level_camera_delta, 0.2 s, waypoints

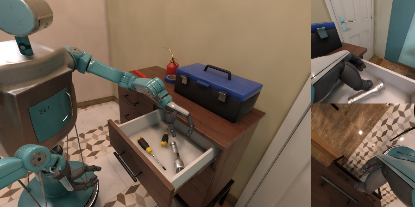R -190 545 377, 77 35 53, -27 93 -23, 34, tips 15 22 124, 21 71 125, 4 71 125. L 130 447 509, 6 82 -56, -100 2 -8, 43, tips 15 -18 124, 21 -75 125, 4 -76 126. Camera 602, 3 52 86, 100 -6 0

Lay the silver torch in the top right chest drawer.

done
